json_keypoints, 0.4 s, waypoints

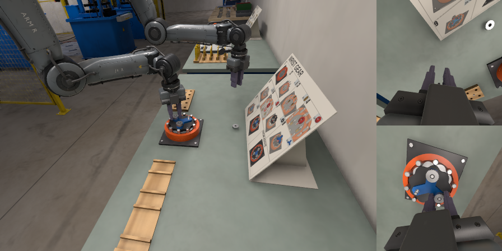R 261 18 75, 1 0 -100, -90 -44 0, 24. L 507 237 120, 0 1 -100, -70 -71 0, 24. Base. Camera 467 -615 506, -19 78 -59, 98 18 -7
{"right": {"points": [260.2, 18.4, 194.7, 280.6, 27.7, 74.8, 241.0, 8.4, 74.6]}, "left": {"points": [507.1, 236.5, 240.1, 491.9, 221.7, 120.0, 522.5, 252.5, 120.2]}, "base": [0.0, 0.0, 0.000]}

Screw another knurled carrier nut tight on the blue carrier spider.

{"right": {"points": [260.2, 17.9, 194.7, 271.0, 17.4, 74.8, 251.0, 18.2, 74.7]}, "left": {"points": [507.1, 236.0, 240.0, 491.8, 221.2, 119.9, 522.4, 252.0, 120.0]}, "base": [0.1, -0.1, 0.000]}
